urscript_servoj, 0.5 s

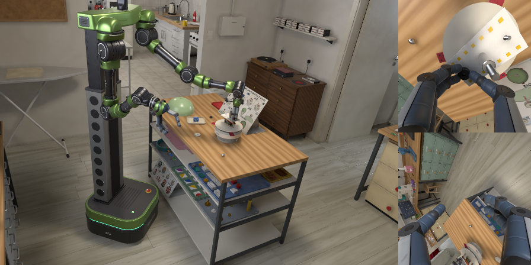R joints 27 -11 141 26 -55 154, 504 -361 327, 62 -12 -78, -78 -1 -62, 72, tips 0 -45 145, 12 44 147, -12 44 147. L joints -3 52 40 -35 -96 -84, 740 237 184, 1 -8 -100, -9 99 -8, 13, tips 0 16 144, 12 -13 146, -12 -14 146. Torso joints 719. Base. Camera 1009 -1756 1093, -22 86 -47, 95 29 9
servoj([0.4653, -0.1838, 2.4543, 0.4558, -0.9585, 2.6924]) # right
rq_move(109) # right
set_thumb([0.000, -0.045, 0.145]) # right
set_index([0.012, 0.044, 0.147]) # right
set_middle([-0.012, 0.044, 0.147]) # right
servoj([-0.0545, 0.9090, 0.6943, -0.6127, -1.6750, -1.4717]) # left
rq_move(229) # left
set_thumb([0.000, 0.016, 0.144]) # left
set_index([0.012, -0.013, 0.146]) # left
set_middle([-0.012, -0.014, 0.146]) # left
set_torso([0.719])
set_base([0.000, 0.000, 0.0000])

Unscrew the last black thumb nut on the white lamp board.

servoj([0.4651, -0.1826, 2.4533, 0.4556, -0.9592, 2.6928]) # right
rq_move(108) # right
set_middle([-0.012, 0.045, 0.147]) # right
servoj([-0.0542, 0.9683, 0.5799, -0.6027, -1.7359, -1.2892]) # left
rq_move(255) # left
set_thumb([0.000, 0.000, 0.137]) # left
set_index([0.012, -0.002, 0.141]) # left
set_middle([-0.012, -0.001, 0.141]) # left
